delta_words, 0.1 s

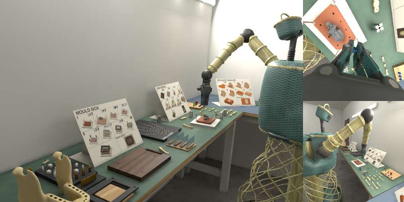R 455 480 2097, 0 100 0, -24 0 97, 10. Base. Camera 1487, 1 22 97, 100 -4 0

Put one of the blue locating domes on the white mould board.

R left 1 down 21 near 18 ccw 2 close 10 B500500500
